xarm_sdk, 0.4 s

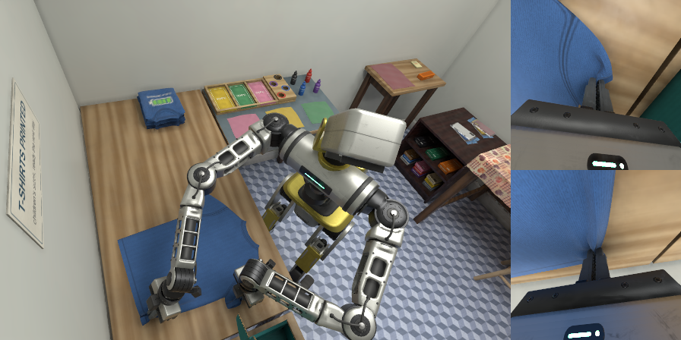R 651 -103 17, 45 -14 -88, 30 95 0, 3. L 410 52 14, 0 0 -100, 31 95 0, 4. Base. Camera 686 162 1028, -52 -34 -78, -69 71 15
right.set_servo_cartesian([651.2, -102.6, 17.3, 179.9, 28.0, 162.3])
right.set_gripper_position(27)
left.set_servo_cartesian([410.2, 51.9, 14.5, -180.0, 0.2, 162.0])
left.set_gripper_position(27)
base.move(0.0, 0.0, 0.0)

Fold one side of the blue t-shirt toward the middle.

right.set_servo_cartesian([650.7, -106.9, 22.0, 176.8, 27.5, 162.2])
right.set_gripper_position(3)
left.set_servo_cartesian([405.7, 42.5, 33.3, -181.6, 1.1, 161.9])
left.set_gripper_position(20)
